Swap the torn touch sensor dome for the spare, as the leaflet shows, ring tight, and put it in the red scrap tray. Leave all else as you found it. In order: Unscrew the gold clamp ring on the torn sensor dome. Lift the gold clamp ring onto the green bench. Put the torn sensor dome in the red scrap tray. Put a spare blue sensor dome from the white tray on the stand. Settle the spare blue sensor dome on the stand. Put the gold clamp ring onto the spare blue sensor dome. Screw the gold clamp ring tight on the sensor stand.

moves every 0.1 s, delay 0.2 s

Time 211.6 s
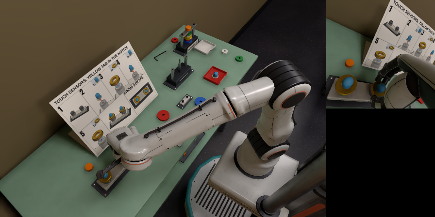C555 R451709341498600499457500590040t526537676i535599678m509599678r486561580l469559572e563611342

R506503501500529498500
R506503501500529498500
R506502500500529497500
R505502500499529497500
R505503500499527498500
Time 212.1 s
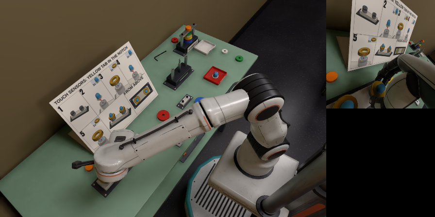C555 R451709341497600500504500600040t527536676i535598678m509598678r486561580l469559572e551617338

R506503500500522499500i498490498m500493498
R506502499500517498500
R506502499499509498500
hold
hold
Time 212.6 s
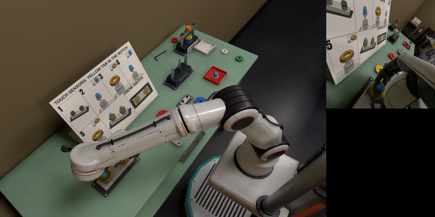C555 R451709341498600501548500588041t526535677i535596678m509597678r486561580l469559572e538625336

R501499500500500500500
hold
Rt498520495i498491498
R503499500
R501499500500500500500t499518496
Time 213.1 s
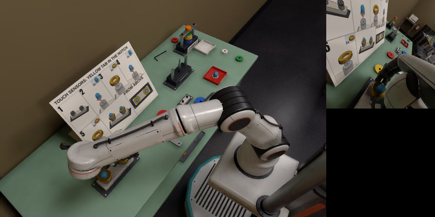C555 R451709341498600500548501588041t525535676i534596678m509598678r486561580l469559572e538625336

hold
Rt499520495
hold
Rt500519495i499492498
Rt500509498i499496499m500497499
Rt500499500i499500500m500499500
Rt500499500i500501500m500501500
Rt500498500i500501500m500502500r501500500l499500500
Rt500498500i500502500m500502500
Rt500497500i500503500m500503500
Rt498493500i500508500m500506500r499497504l502497503
Rr499497509l501499504
Rt498497500l502498508
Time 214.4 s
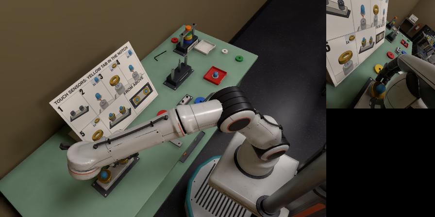C555 R451709341498600500548501588048t525532676i534600678m509601678r487561580l468559572e537625336

Rt498499500l501499505
Rr500500503
Rr500500503l500500502
Rr500500503l500500502
Rr500500503l500500502
